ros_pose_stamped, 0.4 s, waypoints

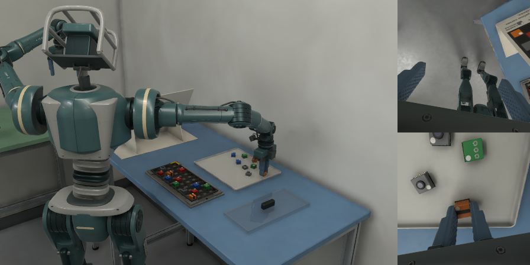R 330 -660 22, -1 0 -100, 79 -61 0, 20. L 479 251 408, 0 0 -100, 0 -100 0, 110. Base. Camera -1312 -495 910, 92 7 -40, 8 -100 0
right_pose: {position: {x: 0.3304, y: -0.6602, z: 0.0223}, orientation: {x: -0.898, y: -0.440, z: 0.003, w: 0.000}}
right_gripper: {position: 0.0201}
left_pose: {position: {x: 0.4792, y: 0.2507, z: 0.4077}, orientation: {x: 1.000, y: 0.000, z: 0.000, w: 0.000}}
left_gripper: {position: 0.1100}
base: {forward: 0.0000, left: 0.0000, turn_left: 0.000}

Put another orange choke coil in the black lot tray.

right_pose: {position: {x: 0.3285, y: -0.6536, z: 0.0504}, orientation: {x: -0.911, y: -0.412, z: 0.000, w: -0.001}}
right_gripper: {position: 0.0161}
left_pose: {position: {x: 0.4793, y: 0.2505, z: 0.4076}, orientation: {x: 1.000, y: 0.000, z: 0.000, w: 0.000}}
base: {forward: 0.0001, left: 0.0001, turn_left: 0.000}
